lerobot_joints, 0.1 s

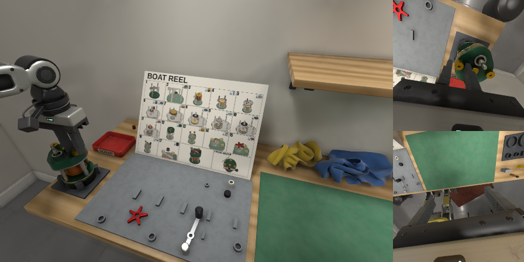R joints 131 64 -98 100 -66 115 -140, 370 -330 362, 0 0 -100, 0 -100 0, 110. L joints 107 72 -111 90 95 -85 -163, 437 433 139, 0 0 -100, 0 100 0, 27. Torso joints 418. Base. Head 13 36. Camera 126 20 481, 79 18 -58, 23 -97 0
{"right_j1.pos": 131.2, "right_j2.pos": 64.4, "right_j3.pos": -97.7, "right_j4.pos": 100.3, "right_j5.pos": -65.9, "right_j6.pos": 115.4, "right_j7.pos": -139.8, "right_grip.pos": 100, "left_j1.pos": 107.0, "left_j2.pos": 71.8, "left_j3.pos": -111.1, "left_j4.pos": 90.3, "left_j5.pos": 95.3, "left_j6.pos": -85.2, "left_j7.pos": -162.7, "left_grip.pos": 24, "t1.pos": 417.9, "forward.pos": 0.0, "left.pos": 0.0, "turn_left.pos": 0.0, "pan.pos": 13.1, "tilt.pos": 35.6}

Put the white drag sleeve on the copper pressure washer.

{"right_j1.pos": 131.2, "right_j2.pos": 64.4, "right_j3.pos": -97.7, "right_j4.pos": 100.3, "right_j5.pos": -66.0, "right_j6.pos": 115.4, "right_j7.pos": -139.8, "right_grip.pos": 100, "left_j1.pos": 109.1, "left_j2.pos": 70.6, "left_j3.pos": -109.1, "left_j4.pos": 91.2, "left_j5.pos": 96.3, "left_j6.pos": -89.0, "left_j7.pos": -156.4, "left_grip.pos": 24, "t1.pos": 417.9, "forward.pos": -0.1, "left.pos": 0.1, "turn_left.pos": 0.0, "pan.pos": 13.1, "tilt.pos": 35.6}
